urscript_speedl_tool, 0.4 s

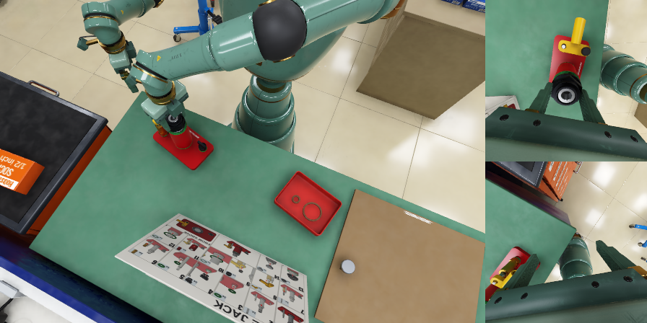R -355 721 589, 0 100 0, -30 0 96, 110. L -191 684 399, 0 100 0, 65 0 76, 51. Base. Camera 853, 1 93 37, 100 -1 0

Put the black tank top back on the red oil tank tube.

speedl(in_tool([0.000, 0.000, 0.000, 0.00, 0.00, 0.00]), a=5) # right
rq_move(0) # right
speedl(in_tool([0.000, 0.000, 0.013, 0.00, 0.00, 0.00]), a=5) # left
rq_move(157) # left
set_base([0.000, 0.000, 0.000])
